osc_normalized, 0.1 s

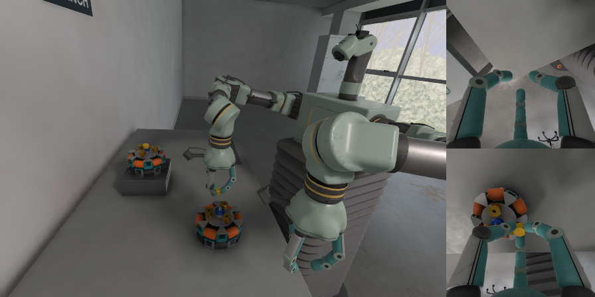R 524 21 128, 0 -1 -100, -75 -66 0, 16, tips 0 -17 146, 13 7 146, -14 8 146. L 483 334 170, 0 0 -100, -26 -96 0, 34, tips 0 25 146, 21 -12 146, -22 -13 146. Base. Camera 756 522 513, -40 -82 -41, -91 41 7

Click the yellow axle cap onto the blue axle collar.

[0.011, 0.066, -0.011, -0.001, 0.001, 0.010, 0.98, 0.000, 0.006, -0.006, 0.000, 0.000, 0.000, 0.000, 0.000, 0.000, 0.000, 0.002, 0.000, 0.000, 0.000, 0.000, 0.52, 0.000, 0.000, 0.000, 0.000, 0.000, 0.000, 0.000, 0.000, 0.000, 0.000, 0.000, 0.000]
